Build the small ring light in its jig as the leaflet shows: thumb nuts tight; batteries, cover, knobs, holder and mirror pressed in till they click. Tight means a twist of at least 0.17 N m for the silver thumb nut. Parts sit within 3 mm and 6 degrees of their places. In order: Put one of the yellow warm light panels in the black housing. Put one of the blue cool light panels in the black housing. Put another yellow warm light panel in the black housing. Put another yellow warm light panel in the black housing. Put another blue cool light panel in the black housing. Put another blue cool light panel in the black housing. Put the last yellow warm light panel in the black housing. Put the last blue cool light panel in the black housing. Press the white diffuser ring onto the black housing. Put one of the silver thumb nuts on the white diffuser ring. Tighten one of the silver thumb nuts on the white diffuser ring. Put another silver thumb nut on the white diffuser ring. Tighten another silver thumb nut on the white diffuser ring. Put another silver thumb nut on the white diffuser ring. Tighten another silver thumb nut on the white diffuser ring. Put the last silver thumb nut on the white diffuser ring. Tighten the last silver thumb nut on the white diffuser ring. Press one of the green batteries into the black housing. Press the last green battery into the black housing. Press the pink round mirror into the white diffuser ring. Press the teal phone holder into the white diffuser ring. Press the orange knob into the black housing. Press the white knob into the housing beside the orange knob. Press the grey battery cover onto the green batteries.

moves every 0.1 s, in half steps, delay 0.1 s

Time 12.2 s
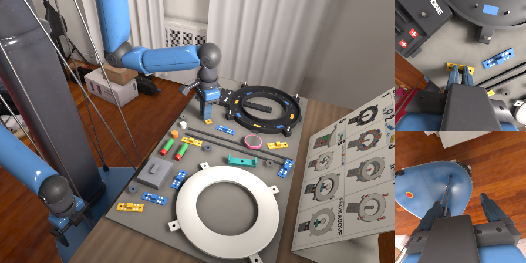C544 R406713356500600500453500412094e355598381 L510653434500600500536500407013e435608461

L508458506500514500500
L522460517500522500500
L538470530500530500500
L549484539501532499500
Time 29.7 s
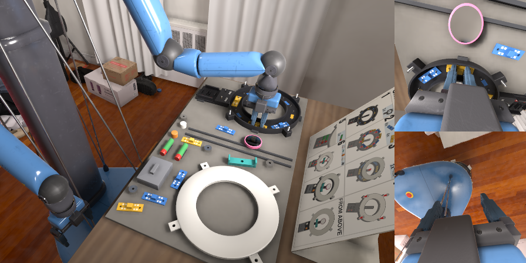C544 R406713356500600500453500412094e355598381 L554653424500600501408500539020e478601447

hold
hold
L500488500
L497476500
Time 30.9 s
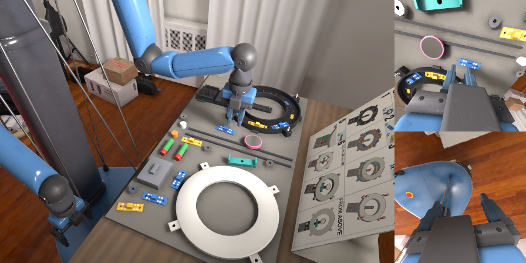C544 R406713356500600500453500412094e355598381 L530645416501600501407501536023e462606449

L406500466
L406502463499498501500
L409504463499496501500
L417508466
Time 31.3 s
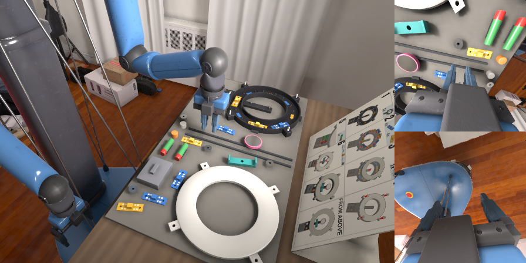C544 R406713356500600500453500412094e355598381 L510645408501600501406501534023e449608454

L441518477
L466524488499498501500
L485516496
hold
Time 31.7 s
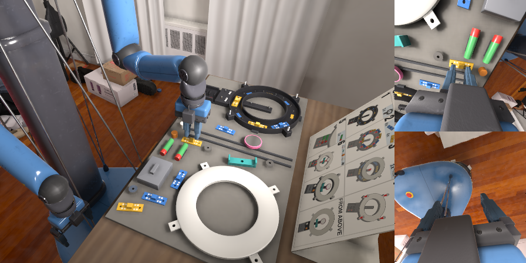C544 R406713356500600500453500412094e355598381 L498648404501600500405500532023e443609458

hold
L500512500
L499522501
L497524503
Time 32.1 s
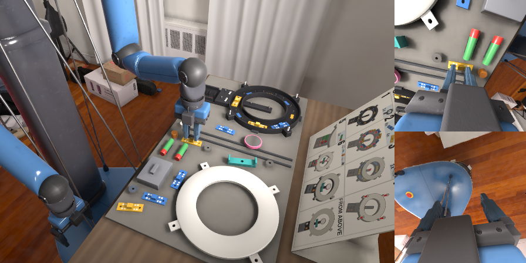C544 R406713356500600500453500412094e355598381 L498650404500600500405500532023e442608459

L499522501
hold
hold
L500500500
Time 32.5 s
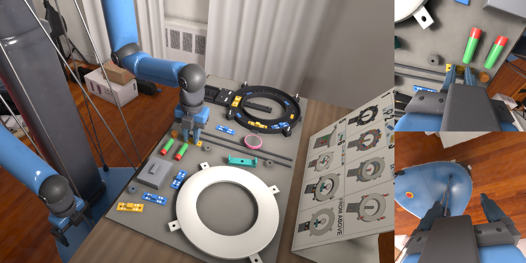C544 R406713356500600500453500412094e355598381 L498654404500600500405500532023e441608460

L500500500500500500477
hold
hold
hold
hold
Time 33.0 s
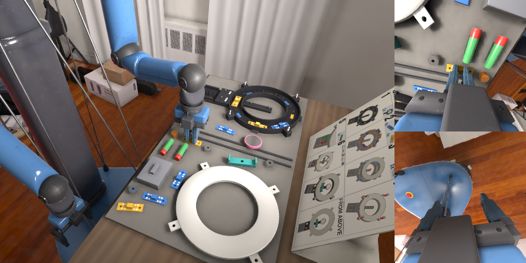C544 R406713356500600500453500412094e355598381 L498654404500600500405500532013e441608460

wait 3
L500492500
L500482500
L501466501
L507452507
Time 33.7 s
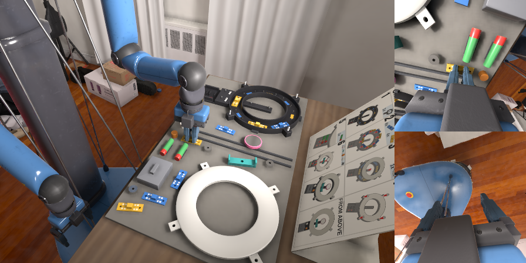C544 R406713356500600500453500412094e355598381 L498652404500600500405500532013e442608460

L524450522499502499500
L542456537496502496500
L560474553
L574490565500502497500
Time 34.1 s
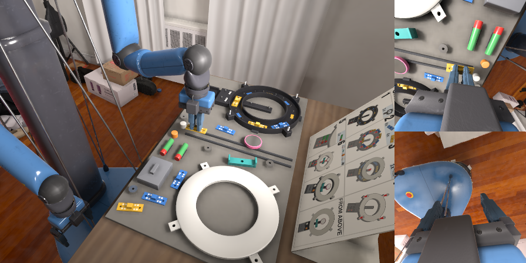C544 R406713356500600500453500412094e355598381 L503642409502600498406502533013e443609458

L582500570503502497500
L584502572
L584502575504502499500
L584502575503502500500
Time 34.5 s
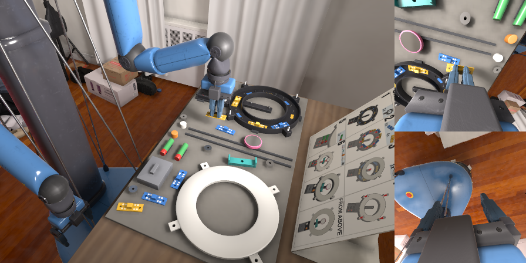C544 R406713356500600500453500412094e355598381 L520641424503600498406503534013e449608455

L582502573503502503500
L581500572503502503500
L581498569503502503500
L581496566
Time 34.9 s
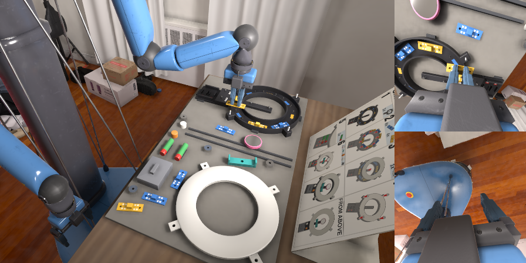C544 R406713356500600500453500412094e355598381 L538641440501600499407501536013e463606454

L582496568503502500500
L584498569501502499500
L582500570
L582502570501502499500
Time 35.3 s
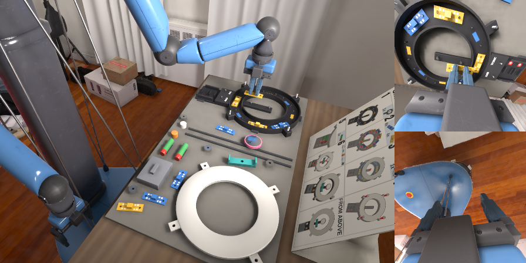C544 R406713356500600500453500412094e355598381 L556640455499600500407500537013e479601457

L578510569
L567520563501502499500
L542530540
L517534517
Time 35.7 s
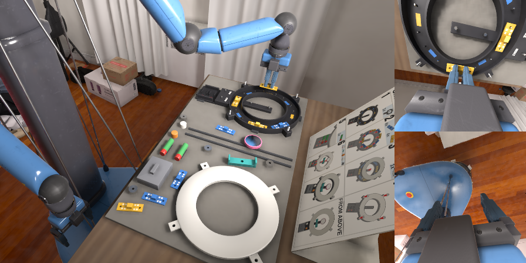C544 R406713356500600500453500412094e355598381 L571642469499600500407499538013e494593463

L504522504
L500506500
hold
hold
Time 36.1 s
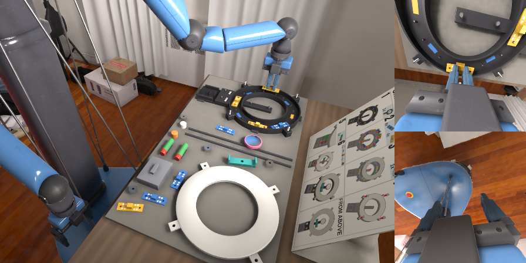C544 R406713356500600500453500412094e355598381 L575647473500600501408500538013e496592464

L500510497
L499518496
L497518497
L499516499
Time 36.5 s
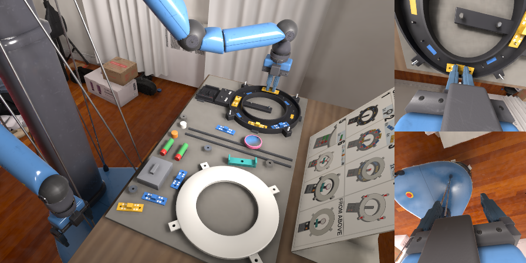C544 R406713356500600500453500412094e355598381 L575650473500600501408500538013e495592463

L500514500
L500514500
L500508500497500500500
hold
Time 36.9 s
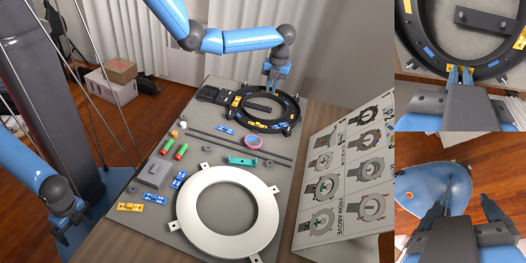C544 R406713356500600500453500412094e355598381 L575653473500600501408500538013e495592463

L499504499500500500500
hold
L499504499500500500514
L499504501500500500507
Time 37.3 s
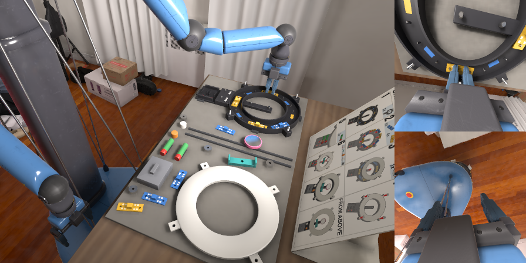C544 R406713356500600500453500412094e355598381 L575653472500600500408500538013e495592463

hold
hold
hold
L500502500
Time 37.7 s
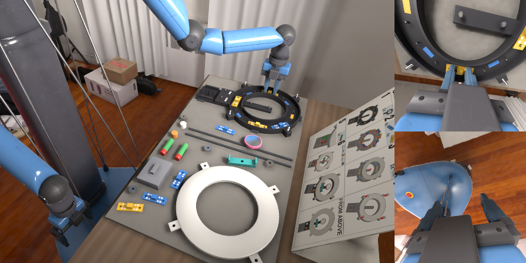C544 R406713356500600500453500412094e355598381 L574653473500600500408500538026e495592463

hold
hold
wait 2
L500490500
L499476499
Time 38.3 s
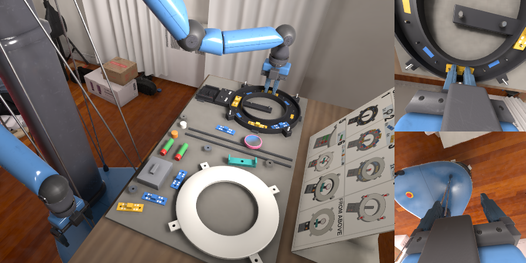C544 R406713356500600500453500412094e355598381 L574653473500600500408500538020e495592463

L496460496
L487452487500502500503
L468462464
L447476443499502501500
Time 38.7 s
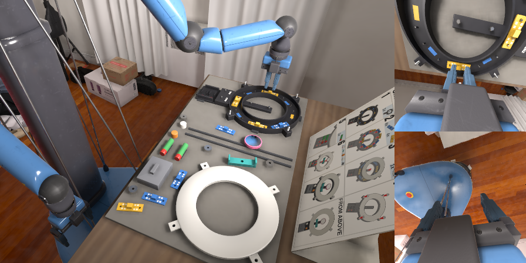C544 R406713356500600500453500412094e355598381 L572644470501600500408500539021e494593463

L433490428499504501500
L429496421
L429500418500502500500
L429502421500504500500
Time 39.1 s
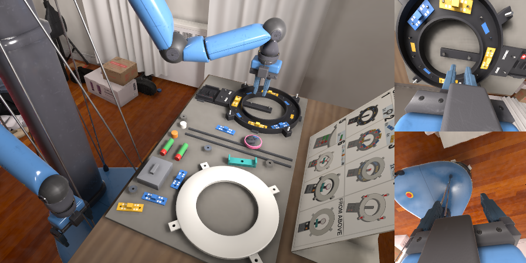C544 R406713356500600500453500412094e355598381 L558642454501600500409500541023e482600457

L428502420
L426500418499502501500
L426500418499504501500
L429504418
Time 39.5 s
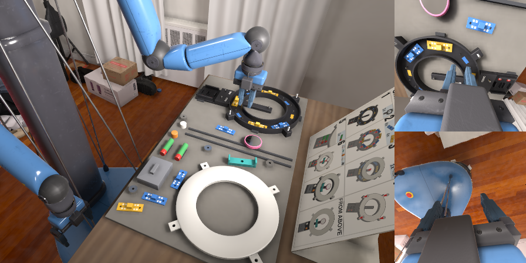C544 R406713356500600500453500412094e355598381 L544642439501600500410501543023e468605453

L432512421500502503500
L440520430500502503500
L461526454500502500500
L479530478
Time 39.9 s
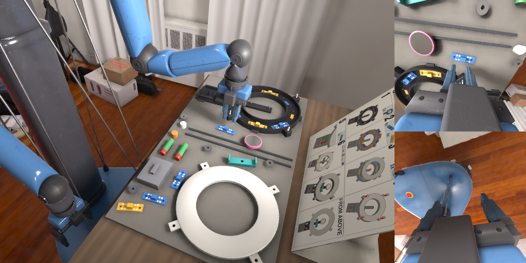C544 R406713356500600500453500412094e355598381 L529645421500600501411500545023e459607451

L490520493
hold
L501500499
hold
L500502500
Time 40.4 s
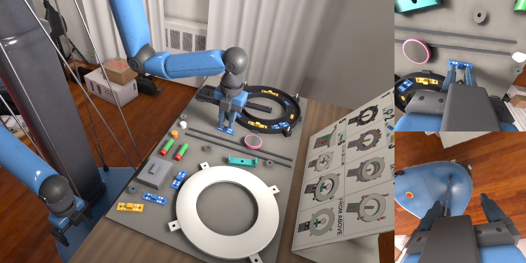C544 R406713356500600500453500412094e355598381 L527649419500600501411500545023e456607452

L499510501
L500522503
L500524503
L499522501
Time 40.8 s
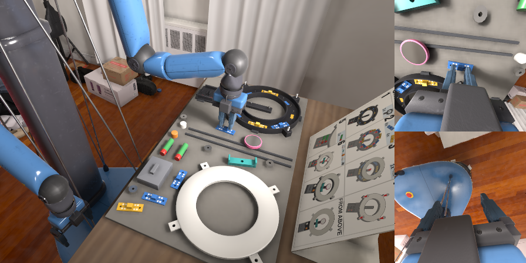C544 R406713356500600500453500412094e355598381 L527651419500600501411500545023e456608452

hold
L500504500
L500500500
L500500500499500501477
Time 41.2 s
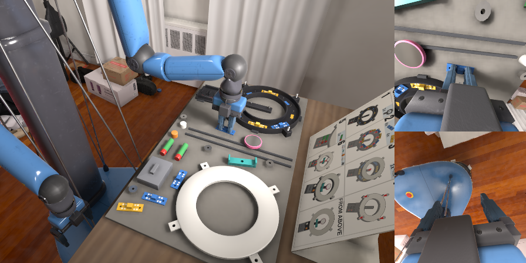C544 R406713356500600500453500412094e355598381 L527654419500600501411500545023e455608452

hold
hold
hold
hold
